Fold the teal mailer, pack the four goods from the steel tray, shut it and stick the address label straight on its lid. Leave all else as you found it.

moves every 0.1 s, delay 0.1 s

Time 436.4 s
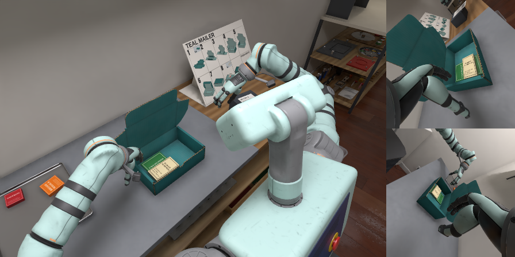C543 R526633423474596514419486443036t512515604i517564605m504564605e616633434 L451652363492600503482501402078t513507604i518417605m504416605e428626271

L475501490500485499500i500499500
L475502492500485500500
L474502492500485500500
L474502494500485500500
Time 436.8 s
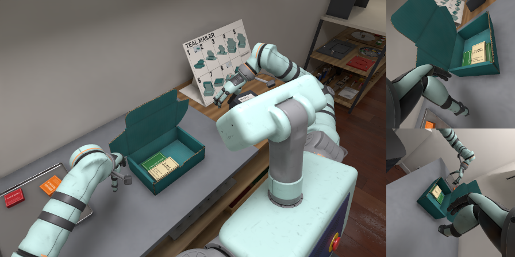C543 R526633423474596514419486443036t512515604i517564605m504564605e616633434 L440653358493600501505501400077t513505604i518416605m504416605e429624264

L473502496500485500500
L472502498500486499500
L471502499500486499500
L471503498500485500500
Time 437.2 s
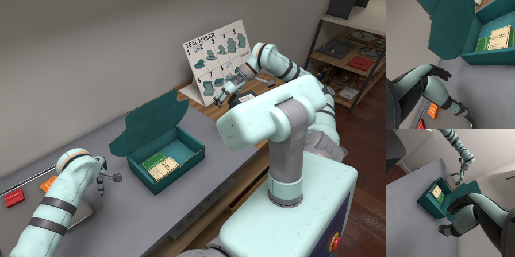C543 R526633423474596514419486443036t512515604i517564605m504564605e616633434 L428655357495600500526501404077t513505604i518416605m504416605e429624263

L472503498500486500500
L472503499500487501500
L472504501500487501500
L471504504500488500500
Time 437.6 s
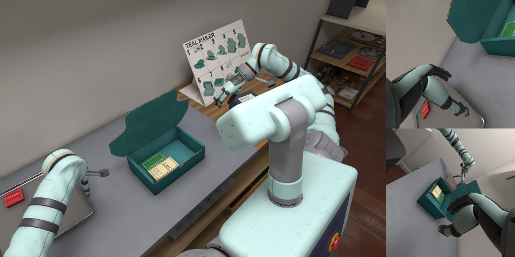C543 R526633423474596514419486443036t512515604i517564605m504564605e616633434 L415657357495600498546501411077t513505604i518416605m504416605e429625264

L470504506500488500500
L469506508501488501500
L469507509501489501500
L470507509501490500500
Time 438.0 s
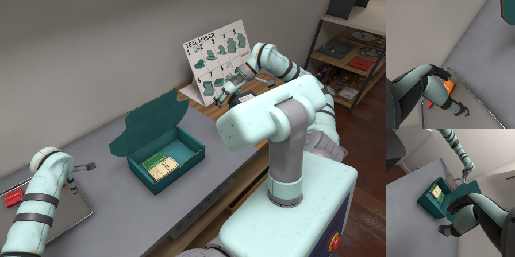C543 R526633423474596514419486443036t512515604i517564605m504564605e616633434 L401660360496600498562500421077t513505604i518416605m504416605e428628271

L472507509500490501500
L475508509500490501500
L477508509501490501500
L480509507501491501500
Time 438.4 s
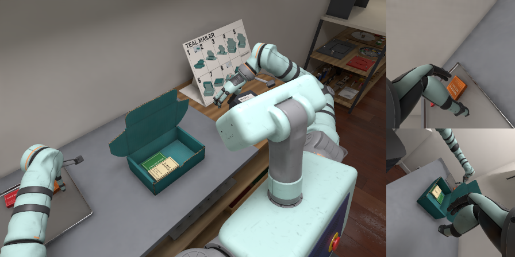C543 R526633423474596514419486443036t512515604i517564605m504564605e616633434 L389664364498600497573500432077t513505604i518416605m504416605e427631279

L482511506500492501500
L484512506500493501500
L487512506501495501500
L494508504501497501500
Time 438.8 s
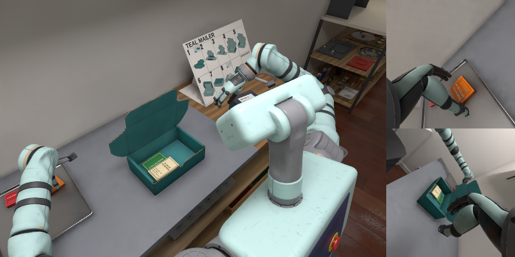C543 R526633423474596514419486443036t512515604i517564605m504564605e616633434 L381670366498600497581500441077t513505604i518416605m504416605e427634285

L499502501
hold
hold
hold
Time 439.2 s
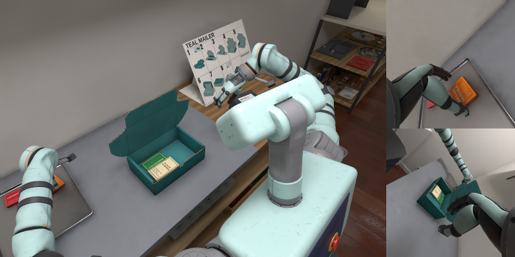C543 R526633423474596514419486443036t512515604i517564605m504564605e616633434 L380671367497600498582501442077t513505604i518416605m504416605e427635286

hold
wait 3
L501500500
L501502500
L501504500
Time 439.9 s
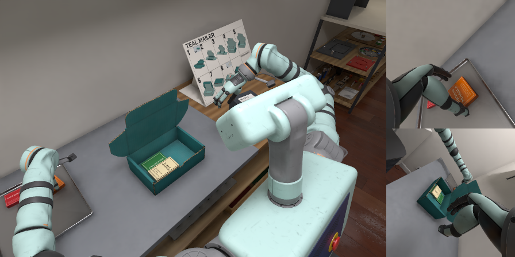C543 R526633423474596514419486443036t512515604i517564605m504564605e616633434 L380672368497600498582501442077t513505604i518416605m504416605e427635286

L501504500
L501504499
L501504499
L501504499
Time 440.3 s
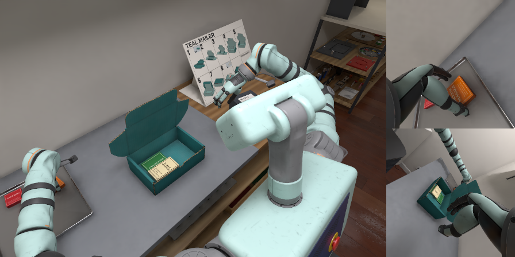C543 R526633423474596514419486443036t512515604i517564605m504564605e616633434 L380675368497600498582501442077t513505604i518416605m504416605e427636286

L500504499
L500504499
L501504499
hold
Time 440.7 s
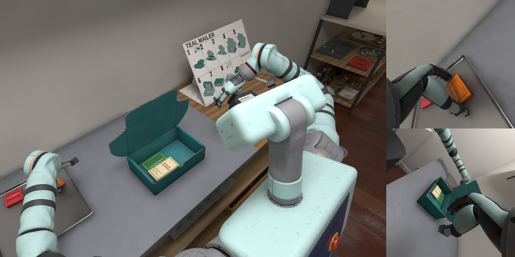C543 R526633423474596514419486443036t512515604i517564605m504564605e616633434 L380677368497600498582501442077t513505604i518416605m504416605e427637286

hold
Lt500499500i500501500m500501500
Lt500493500i500507500m500507500
Lt500488500i500512500m500513500
Lt500488500i500512500m500513501
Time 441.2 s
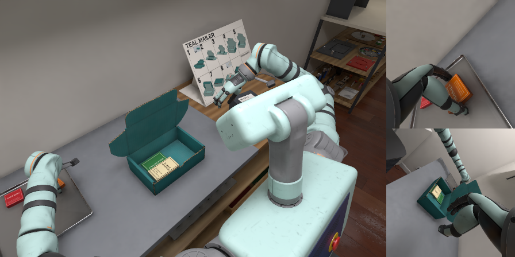C543 R526633423474596514419486443036t512515604i517564605m504564605e616633434 L380677368497600498582501442065t513499605i518422605m504422605e427637286

Lt500498500i500501500m500501500
Lt500494500i500504500m500501500
Lt500490500i500506500m500502500
Lt500489500i500507500m500504500
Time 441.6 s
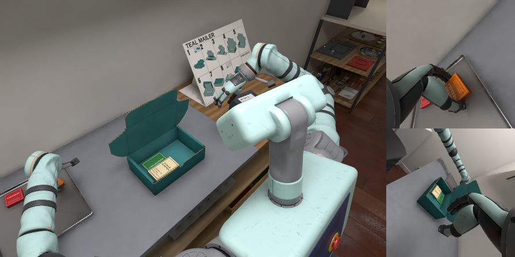C543 R526633423474596514419486443036t512515604i517564605m504564605e616633434 L380677368497600498582501442055t513494605i518427605m504426605e427637286

Lt500490500i500507500m500504500
Li500507500
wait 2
L501497499
L501494499
L501490499
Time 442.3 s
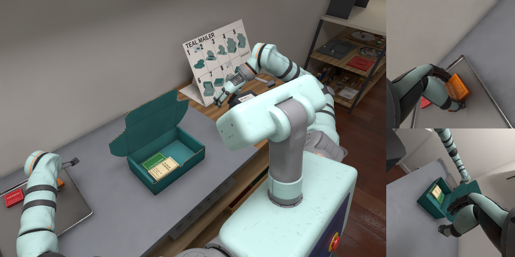C543 R526633423474596514419486443036t512515604i517564605m504564605e616633434 L380676368497600497582501442054t513494605i518427605m504427605e427637286

L503487498
L509485495500501500500
L515483493500502500500
L519482492500502500500
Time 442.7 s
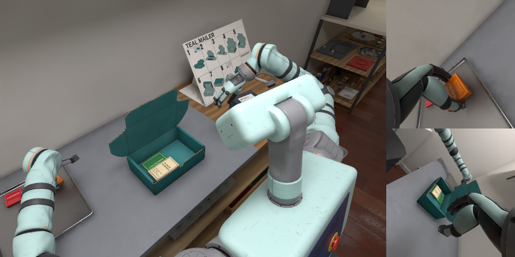C543 R526633423474596514419486443036t512515604i517564605m504564605e616633434 L383671366497600498581501441054t512494605i518427605m504427605e427634283

L521482492500502499500
L522484491500503499500t501490500
L524487491500504500500
L527489490499505500500
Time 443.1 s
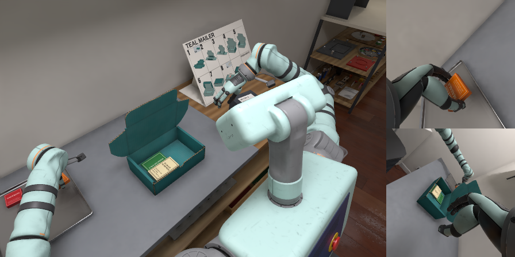C543 R526633423474596514419486443036t512515604i517564605m504564605e616633434 L393664363496600498578502438054t513493605i518427605m504427605e427631277

L530489488499506499500
L533489486500506499500
L534490485500506499500
L537491485500506499500
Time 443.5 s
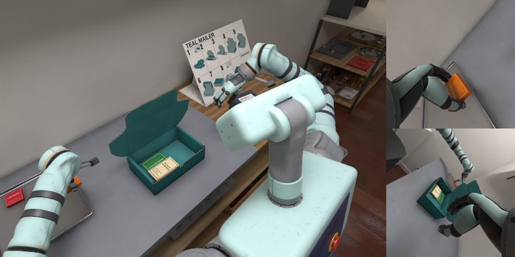C543 R526633423474596514419486443036t512515604i517564605m504564605e616633434 L407660358496600498572502431054t513493605i518427605m504427605e428627268

L539492485500506499500
L538493486499506499500
L537493489499506499500
L536493493500507499500
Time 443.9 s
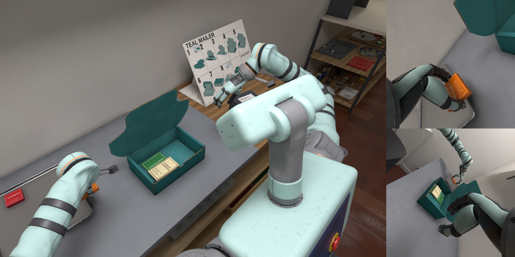C543 R526633423474596514419486443036t512515604i517564605m504564605e616633434 L423658352496600498566501425054t513493605i518427605m504427605e430623262

L535494497500507499500
L532494503500505499500
L531494509500504499500
L530495514500503499500
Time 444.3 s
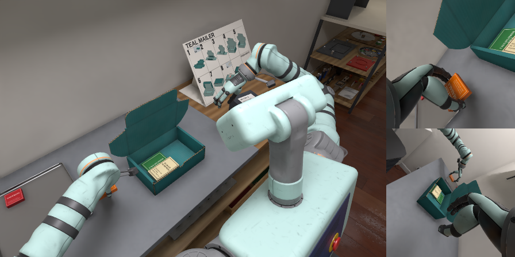C543 R526633423474596514419486443036t512515604i517564605m504564605e616633434 L437656354496600499560501420054t513493605i518427605m504427605e429621265

L531496517
L534496520500501500500
L535496522500502500500
L535497525
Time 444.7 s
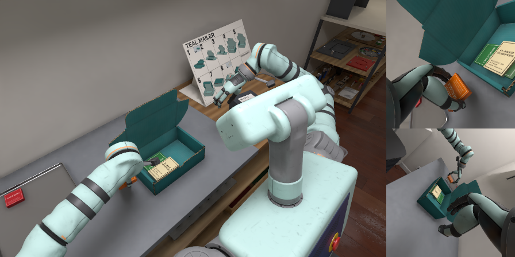C543 R526633423474596514419486443036t512515604i517564605m504564605e616633434 L451655363496600498558501418054t513493605i518427605m504427605e427621281

L534497526
L532497526
L530499526500499500500
L530499527500498500500
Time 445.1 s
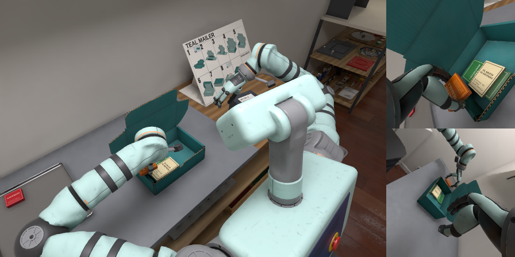C543 R526633423474596514419486443036t512515604i517564605m504564605e616633434 L465655375496600498558500419054t513493605i518427605m504427605e430618301

L530499529501497500500
L529501529501496499500
L528502527501496499500
L524502525501497500500e520502534
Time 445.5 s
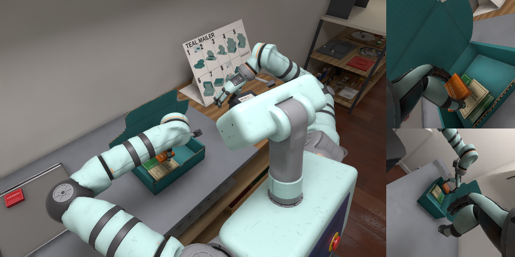C543 R526633424474596514419486443036t512515604i517564605m504564605e616633434 L478656388497600497562500422054t513493605i518427605m504427605e438615320

L520503523501497500500
L516505521501497500500
L513507518501497500500
L510514515501497500500
